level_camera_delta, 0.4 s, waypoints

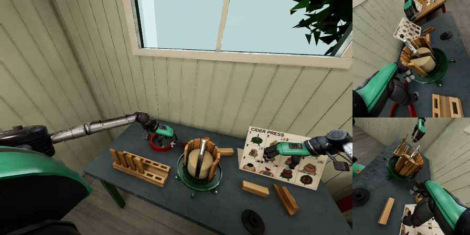R 466 498 324, 0 100 0, -86 0 51, 65, tips 15 6 124, 21 87 126, 4 87 126, -13 87 122, -27 89 109. L -47 501 439, 2 100 1, -98 2 -22, 36, tips 15 -21 124, 24 -72 125, 7 -72 125, -10 -40 66, -21 -39 60. Base. Camera 770, 0 58 81, 100 0 0

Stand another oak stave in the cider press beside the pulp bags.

R500500500500500500499t500500500m500500500r500501500l500500500 L412504490499446500501t500500500i500500500m500500500r500500500l500500500
